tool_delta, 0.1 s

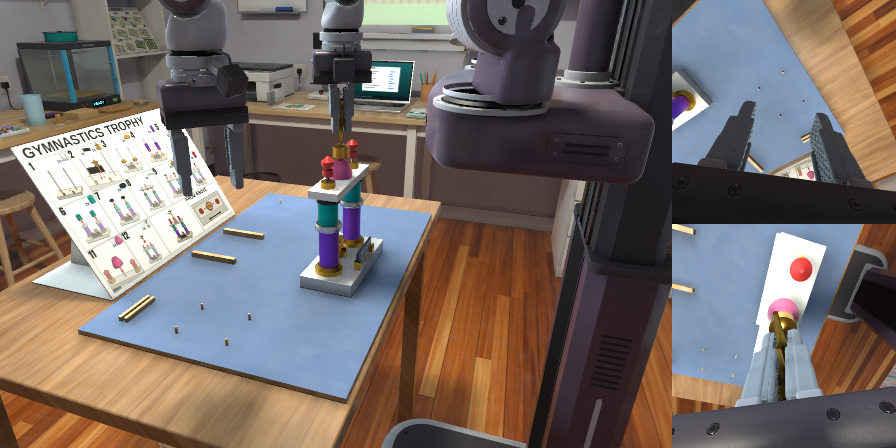R 9 181 841, 0 100 1, 100 0 10, 10. L -157 195 582, 0 100 0, -90 0 -43, 53. Base. Camera 471, 0 40 92, 100 0 0

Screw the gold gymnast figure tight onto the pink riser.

R499500499501503500496 L500500500500500500500 B500500500
